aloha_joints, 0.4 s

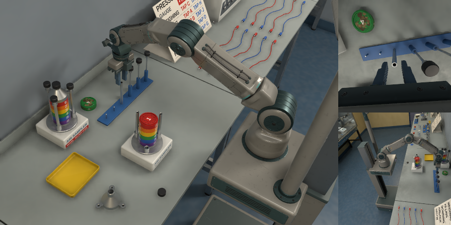R joints -10 59 -23 67 23 58 -11, 708 -23 149, -1 0 -100, -8 -100 0, 30. Torso joints 614. Base. Camera -51 996 1249, 32 -63 -71, -85 -52 8
[-0.176, 1.031, -0.404, 1.178, 0.406, 1.014, -0.189, 0.27, 0.614, 0.000, 0.000, 0.000]

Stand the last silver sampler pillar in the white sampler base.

[-0.172, 1.043, -0.395, 1.188, 0.413, 0.985, -0.195, 0.21, 0.614, 0.000, 0.000, 0.000]
